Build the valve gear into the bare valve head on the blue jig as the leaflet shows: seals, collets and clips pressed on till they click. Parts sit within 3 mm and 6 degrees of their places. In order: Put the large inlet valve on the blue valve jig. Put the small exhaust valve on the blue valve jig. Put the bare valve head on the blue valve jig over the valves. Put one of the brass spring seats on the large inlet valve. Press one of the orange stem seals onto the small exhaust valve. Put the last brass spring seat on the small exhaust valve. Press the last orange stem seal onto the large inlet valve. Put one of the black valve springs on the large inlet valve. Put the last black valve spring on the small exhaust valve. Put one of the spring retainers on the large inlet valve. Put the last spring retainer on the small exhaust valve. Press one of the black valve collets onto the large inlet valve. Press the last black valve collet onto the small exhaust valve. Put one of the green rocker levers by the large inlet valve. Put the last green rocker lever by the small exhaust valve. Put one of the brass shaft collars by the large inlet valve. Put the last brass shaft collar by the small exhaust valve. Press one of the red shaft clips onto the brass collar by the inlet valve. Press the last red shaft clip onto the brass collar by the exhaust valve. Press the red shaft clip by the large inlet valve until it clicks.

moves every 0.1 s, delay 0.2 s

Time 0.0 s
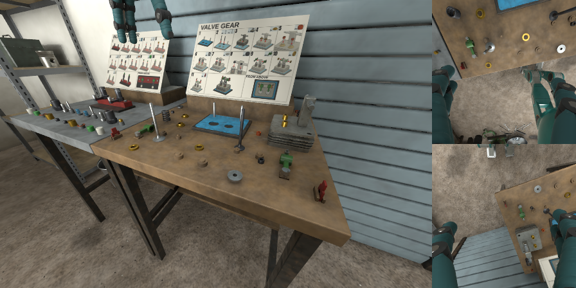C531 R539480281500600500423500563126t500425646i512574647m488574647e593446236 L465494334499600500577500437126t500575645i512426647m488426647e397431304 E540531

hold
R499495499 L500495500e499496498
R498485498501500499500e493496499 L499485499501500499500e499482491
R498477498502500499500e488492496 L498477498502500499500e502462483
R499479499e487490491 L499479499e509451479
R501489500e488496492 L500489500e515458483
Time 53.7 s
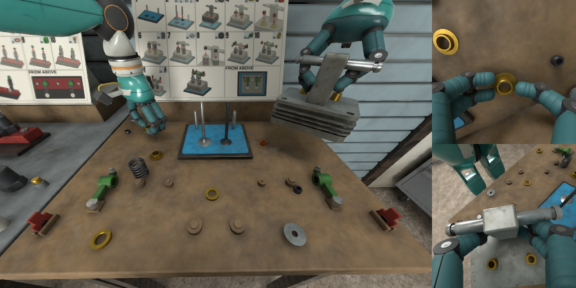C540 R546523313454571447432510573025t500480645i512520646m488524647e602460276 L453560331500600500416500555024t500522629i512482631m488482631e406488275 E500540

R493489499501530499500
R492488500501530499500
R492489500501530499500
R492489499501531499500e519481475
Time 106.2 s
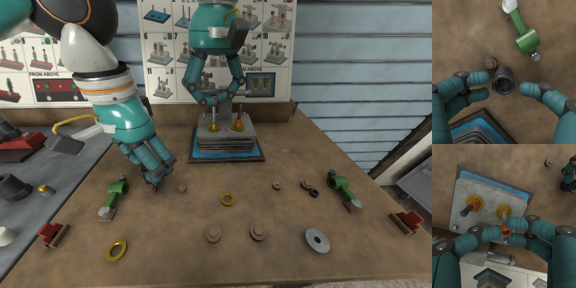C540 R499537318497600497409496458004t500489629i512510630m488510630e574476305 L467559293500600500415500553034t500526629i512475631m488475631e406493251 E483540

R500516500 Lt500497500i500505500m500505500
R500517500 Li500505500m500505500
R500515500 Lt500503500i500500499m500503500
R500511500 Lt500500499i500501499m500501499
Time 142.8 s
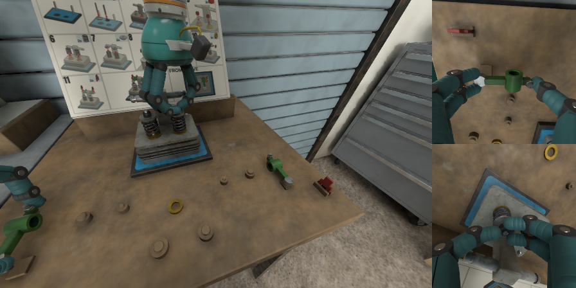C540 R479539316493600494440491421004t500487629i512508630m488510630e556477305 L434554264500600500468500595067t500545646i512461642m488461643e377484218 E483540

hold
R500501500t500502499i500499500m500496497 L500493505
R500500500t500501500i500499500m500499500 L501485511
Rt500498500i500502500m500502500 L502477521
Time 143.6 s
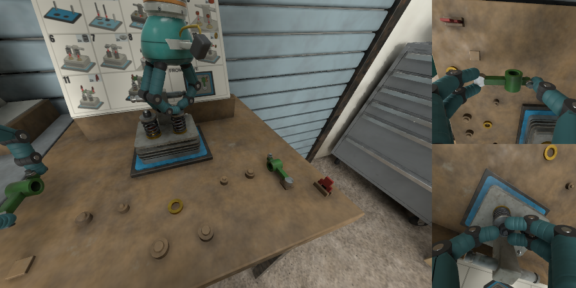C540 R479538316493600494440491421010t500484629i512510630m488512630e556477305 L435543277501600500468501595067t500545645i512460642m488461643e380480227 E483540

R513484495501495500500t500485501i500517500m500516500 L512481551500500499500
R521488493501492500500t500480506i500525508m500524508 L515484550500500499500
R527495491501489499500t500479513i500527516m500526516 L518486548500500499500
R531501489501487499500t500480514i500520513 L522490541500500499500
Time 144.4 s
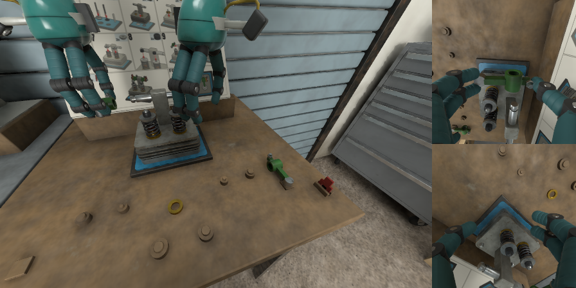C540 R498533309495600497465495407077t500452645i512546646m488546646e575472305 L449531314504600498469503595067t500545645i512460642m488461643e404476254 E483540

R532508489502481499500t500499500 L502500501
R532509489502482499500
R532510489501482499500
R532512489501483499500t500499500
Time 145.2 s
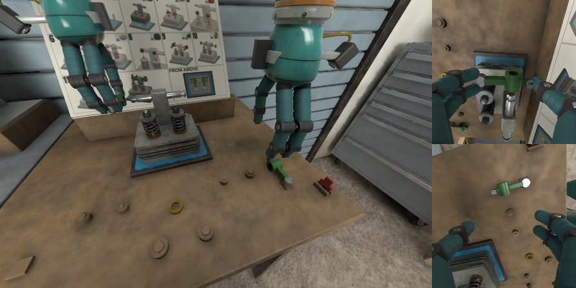C540 R526542300499600500517500401082t500450645i512549646m488549646e600473297 L451531315504600499468503595067t500545645i512460642m488461643e405476255 E483540

R517523494500491499500
R510519497500494500500
R504513499
R501506500 Lt500489499i500507500m500508498
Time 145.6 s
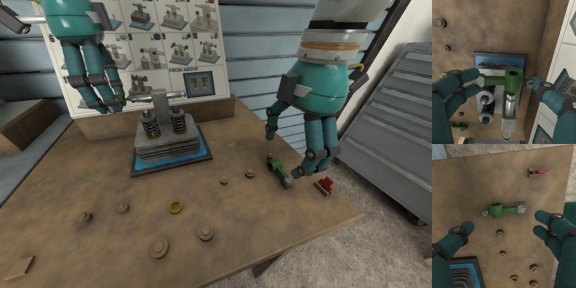C540 R533551298500600500530500405082t500450645i512549646m488549646e606476294 L451531315504600498468503595067t500545645i512460642m488461643e405476255 E483540

hold
R500500500
hold
R500501500
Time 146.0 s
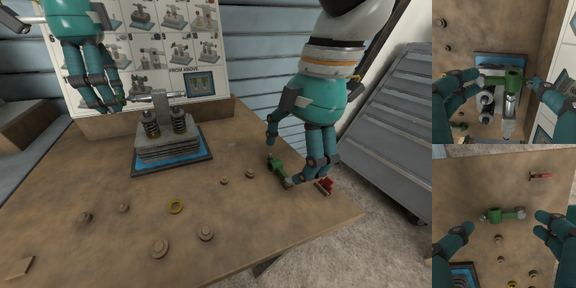C540 R533552298500600500530500405082t500450645i512549646m488549646e606476294 L451531315504600498468503595067t500545645i512460642m488461642e405476255 E483540

R500503500501499500500 L501500501
R500506500 L503500501499501501500
R500510500500499499500 L506500501498501503500
R500514501500499499500 L508500502498501504500
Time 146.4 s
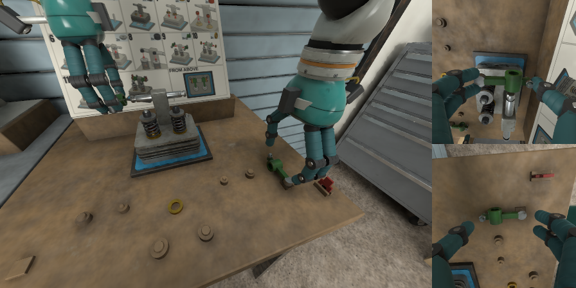C540 R533553298500600501531501405082t500450645i512549646m488549646e606477294 L451531315503600498469503595067t500545645i512460642m488461642e406476256 E483540

R500515500500499500500 L509500503
R500514500t500504500i500496500m500495500 L509499503500500501500
R500510500t500505500i500495500m500495499 L511499503
R500505500i500495499m500495498 L513500504
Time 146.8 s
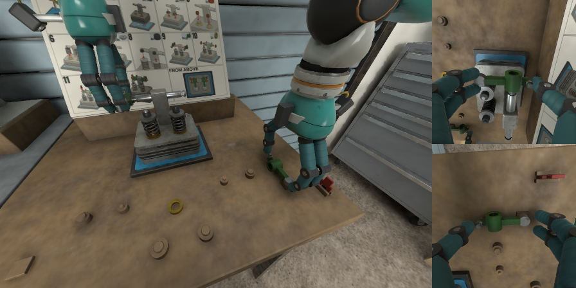C540 R533559298500600500532500405081t500450645i512549646m488548646e605481294 L455531316499600496470504595067t500545645i512460642m488461642e411476259 E483540

Rt500498500i500495496m500494494 L514500505
Ri500494493m500494493 L515500505e511496506
Ri500495493m500498497 L513499504
Rm500502503 L510499502
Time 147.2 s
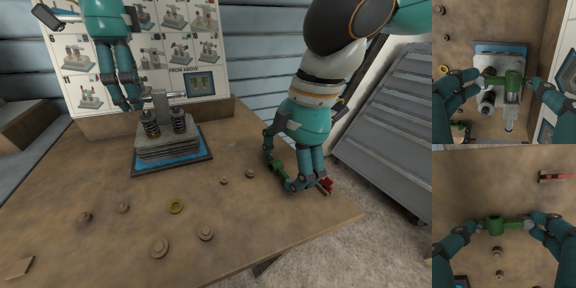C540 R533561298500600500532500405072t500451645i512541643m488540641e605481294 L461531318499600496470504595067t500545645i512460642m488461642e416475261 E483540

Rt500506500i500499502m500498501 L506499501
Rt500511500i500496502m500493498 L503500501
R500497500t500514499i500493501m500490496
R500494500i500492499
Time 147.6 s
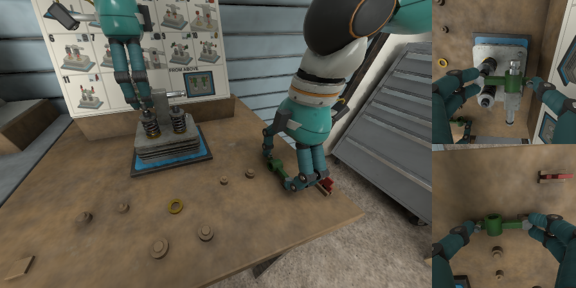C540 R533561298500600501532500405069t500453645i512539641m488539641e605481294 L464531319499600496469504595067t500545645i512460642m488461642e418474263 E483540

R500491499t500511499i500492498m500494497e500491501
R500487500i500492497m500494497
R500487500
R500491500i500491497 L501500500
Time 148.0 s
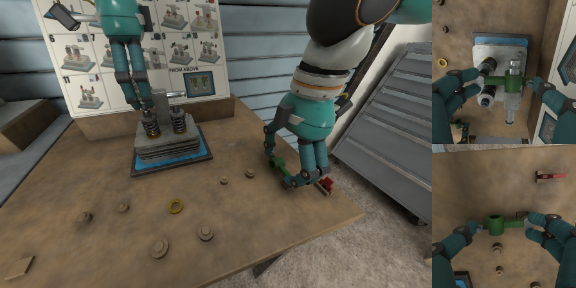C540 R533557298500600501532501405064t500456645i512539641m488536639e605478294 L464531319499600496470503595067t500545645i512460642m488461642e418474262 E483540

hold
hold
hold
R497493503 Lt500495500i500504500m500504500
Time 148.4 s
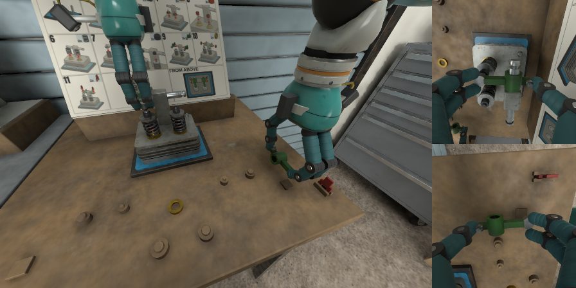C540 R533555298500600501532500405064t500456645i512539640m488536638e605477294 L464531319499600496470504595067t500545645i512460642m488461642e418475263 E483540

R493485507499500499500 Lt500499500i500500501m500500501
R486477514 Lt500502500i500499502m500498502
R479473522499500498500 Lt500503500i500497504m500497504
R472473529498500498500 L500496500t500503500i500497503m500497503
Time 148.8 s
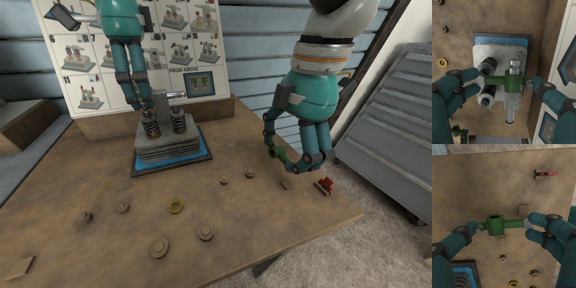C540 R529548302502600500532499405064t500456645i512539640m488536638e602475296 L464531319499600496470503595071t500547645i512458644m488459644e418475263 E483540

R466475533497500498500 L499490498500499500500t500499500i500500499m500504494
R462478534498500497500 L497485490500494500500t500499500i500501500m500512485
R460481533498500497500 L495484480500488500500m500511486
R457483531498501497500 L492490466500479501500m500510492
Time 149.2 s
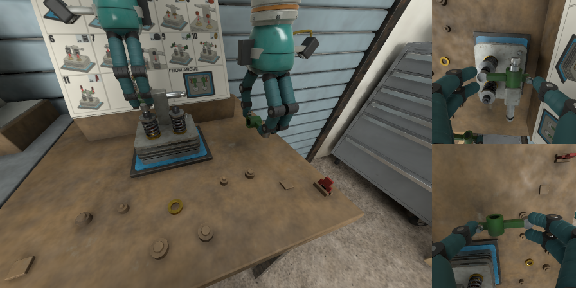C540 R516539314505600496532495405064t500456645i512539640m488536638e586472303 L463527317499600496466503594071t500549645i512457645m488464639e416473262 E483540

R457486528499501497500 L489500456501471501500t500498500i500501499m500497501
R458489521499500498500 L488509452501466501500t500493500i500506497m500499501
R462492514500500499500 L488514451501463501500t500497499i500503496m500505499
R472496507 L489517452500462500500t500493492i500509486m500508497
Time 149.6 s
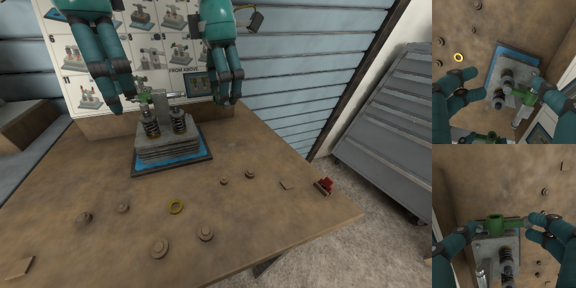C540 R498533326510599493531490405064t500456645i512539640m488536638e563471306 L460526300499600498433501574065t500546645i512459645m488468633e403475254 E483540

R483498502501500499500 L490518454500461500500t500495491i500509488m500503499
R492499500 L490519455500460500500t500495491i500510490m500503499e477511475
L490521457500461500500t500490490i500509497e478510475
Re501497500 L490523457500461500500t500490493i500503499e481514473
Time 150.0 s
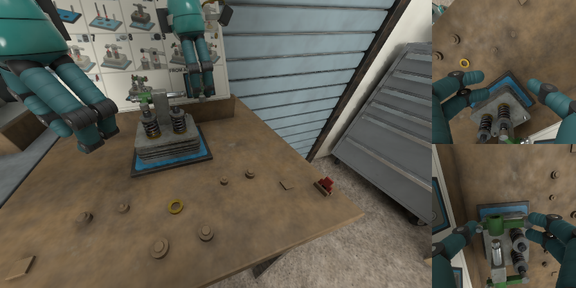C540 R489531328511599493531490405064t500456645i512539640m488536638e553470305 L455534280500600499403500525048t500538637i512470632m488474631e391480242 E483540

L490525456500461501500t500491495i500504500m500501500
L490526457501463500500t500494499
L490531457500465500500t500505503i500503499m500502499
L491533464500470500500t500498500i500501500m500501500
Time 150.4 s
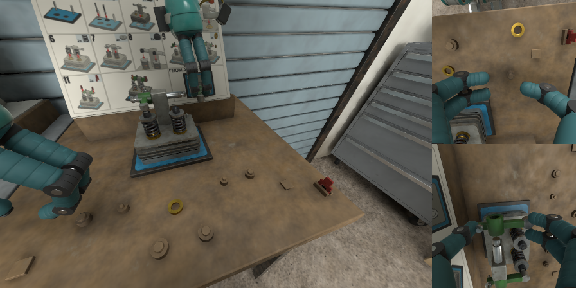C540 R489531328511599494531491405064t500456645i512539640m488536638e553469305 L451545261500600500405500469034t500527629i512476631m488476630e384487230 E483540

L494533473500476500500
Ri500492498m500495499 L497525483500485500500
L498517492500493500500m500499500
L499508498
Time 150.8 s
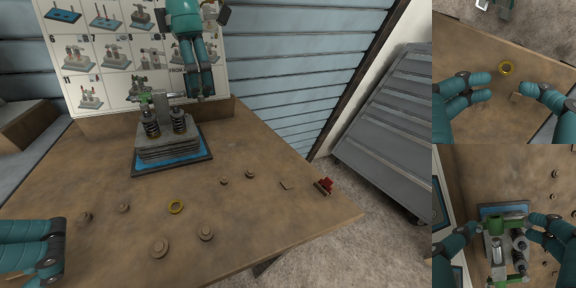C540 R489531328511599494531491405064t500456645i512539640m488536638e553470305 L449558249500600500422500437032t500526630i512477631m488477630e381496219 E483540

hold
L500500500500500500500
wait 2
R498500500 L501504500
R497500500 L502508500
R495500500 L501513500
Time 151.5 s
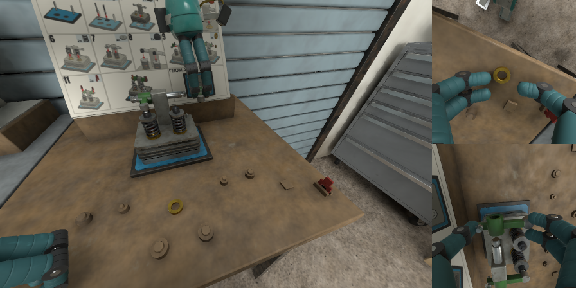C540 R489531328511599494531491405064t500456645i512539640m488536638e553470305 L448560248500600500423500436031t500525629i512477631m488476630e381497217 E483540

R493500499499501500500 L501515500t500496500i500504500m500504500
R491500498 L501512499t500495500i500505500m500505500
R490499497 L500507500i500505500
R489499496 L500503500t500497500i500505500m500505500
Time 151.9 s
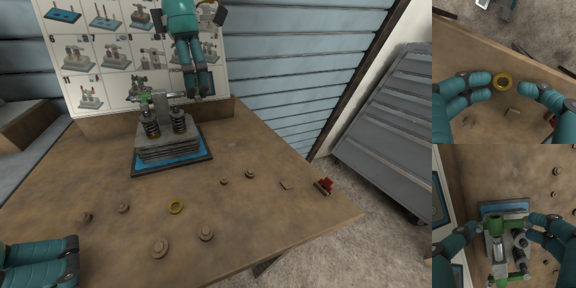C540 R487532327511599492530490405064t500456645i512539640m488536638e549470305 L449565248500600500423500436028t500523629i512478631m488478630e382500217 E483540

R487500496 Lt500498500i500505500m500505500
R485500496 Lt500498500i500505500
R485500495 Lt500502500i500500501m500505500
R487500496 Lt500500499i500501500m500501500
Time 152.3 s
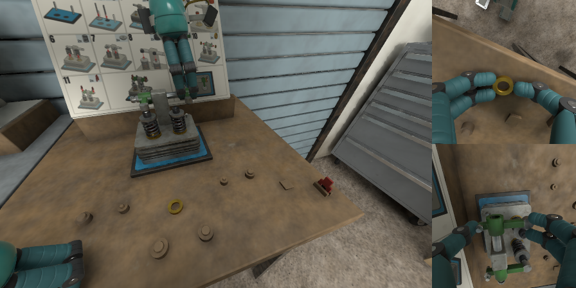C540 R481532326511599492530489405064t500457645i512539640m488536638e544470304 L449566248500600500423500436019t500520629i512484630m488483630e382501217 E483540

R490499497 Lt500497498i500502499m500502499
R494499498 L499498500t500493497i500504498m500503498
R497500499 L499495500
L500490500t500494498i500506498m500505498
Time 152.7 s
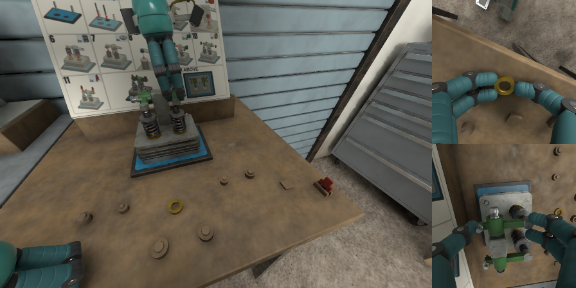C540 R476532324511599492530490405064t500457645i512539640m488536638e540470303 L449566248500600500423500436018t500519628i512484630m488484630e382501217 E483540

R499499500 L501487500t500494498
L500488500
L500491500i500506497
hold
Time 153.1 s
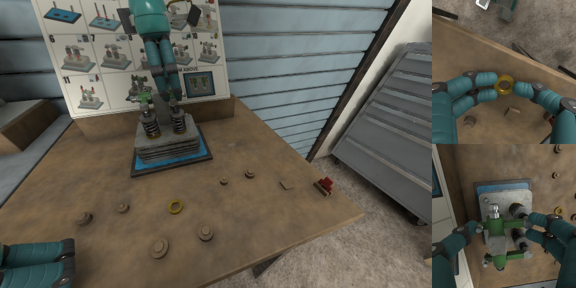C540 R476532324511599493530490405064t500457645i512539640m488536638e540470302 L449562248500600500423500436018t500519629i512484631m488484631e381498218 E483540

L500499500
hold
hold
Rt500505499i500496499m500498500 L498494505501497496500
Rt500501500i500499500m500500501 L497486511502494492500
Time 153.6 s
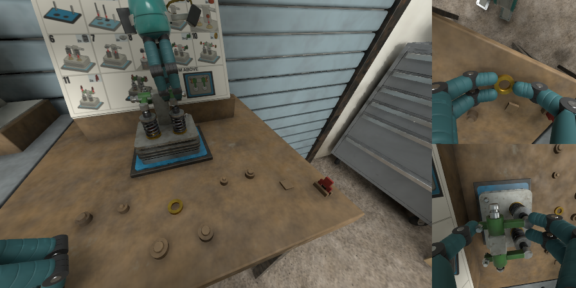C540 R476532324511599493530490405064t500457645i512539640m488536638e540470302 L449560248500600500423500436018t500519629i512484631m488485631e381498218 E483540

R499500499t500498500i500502502m500502502 L495480521502490485500
R499500499t500497500i500503504m500503504 L494477530502486479500
R500496500i500502504m500503504 L493477536501484476500
R501490500500502500500t500499500i500495494m500497494 L493481538500483473500
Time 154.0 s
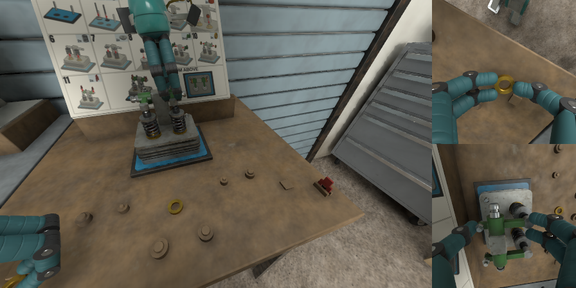C540 R476532324510599493530490405066t500455645i512541641m488537640e540470302 L448554255516599503432513428017t500519629i512484631m488485630e376491210 E483540

R501482497502508500500t500506494i500487487m500489489 L493485538499483472500
R501478492503517499500t500509490i500488488 L493487537498484472500
R503481483503528499500t500505496i500490494m500491495e512487503 L494488536497485472500
R504489476504537500500t500501500i500502501m500503500 L496490535495486472500
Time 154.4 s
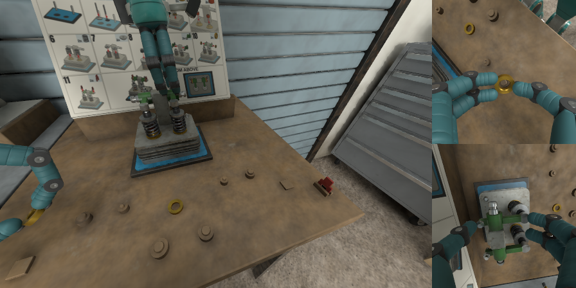C540 R476526323510599494522492403057t500457642i512532634m488531634e541467303 L446546271551585511462534414017t500519629i512485631m488485630e374490203 E483540

R504499475505540500500t500506497i500499498m500499498 L497492534493487472500
R504507476504540499500t500503495i500495499m500496499 L498493533492489473500
R503510478503539499500t500513491i500498499 L499492534492491473500
R503512478503539500500t500501497i500499500m500499500 L500492537491491471500
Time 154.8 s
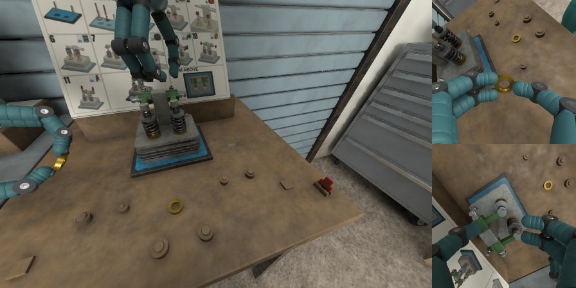C540 R477523313507600496469498405047t500464637i512529631m488529631e548466305 L444541287578559519496535406017t500519629i512485631m488485630e378501205 E483540

R503514479503540501500t500503496i500498499m500498499e509505502 L502493540489493471500
R503515480503540501500t500500498i500497500m500499500 L504493542489495471500
R503516480503539501500t500502498 L510493542490496474500
R503517479502539501500t500505499 L515495538491497478500
